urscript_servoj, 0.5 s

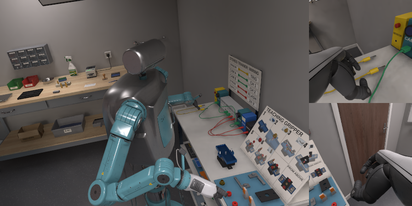R joints -19 42 34 134 56 -64 60, 399 -361 262, 39 60 -70, 84 -54 0, 12, tips 17 28 106, 18 66 108, 6 43 74. L joints -31 21 35 112 -8 -70 112, 215 620 48, 46 22 -86, 43 -90 0, 14, tips 17 -26 106, 17 -67 107, 7 -43 74. Torso joints 420. Base. Camera 425 -960 933, -30 84 -45, 95 28 -13
servoj([-0.3344, 0.7272, 0.5876, 2.3372, 0.9806, -1.1087, 1.0412]) # right
rq_move(224) # right
set_thumb([0.017, 0.028, 0.106]) # right
set_index([0.018, 0.066, 0.108]) # right
set_middle([0.006, 0.043, 0.074]) # right
servoj([-0.5376, 0.3610, 0.6036, 1.9536, -0.1427, -1.2178, 1.9539]) # left
rq_move(217) # left
set_thumb([0.017, -0.026, 0.106]) # left
set_index([0.017, -0.067, 0.107]) # left
set_middle([0.007, -0.043, 0.074]) # left
set_torso([0.420])
set_base([0.000, 0.000, 0.0000])

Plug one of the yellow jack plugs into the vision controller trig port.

servoj([-0.3334, 0.7278, 0.5862, 2.3372, 0.9795, -1.1090, 1.0422]) # right
set_thumb([0.017, 0.027, 0.106]) # right
set_middle([0.006, 0.044, 0.074]) # right
servoj([-0.4876, 0.3918, 0.5965, 1.8628, -0.1383, -1.1821, 1.9476]) # left
rq_move(238) # left
set_thumb([0.018, -0.033, 0.104]) # left
set_index([0.019, -0.059, 0.105]) # left
set_middle([0.006, -0.043, 0.072]) # left
set_base([0.000, 0.000, -0.0004])
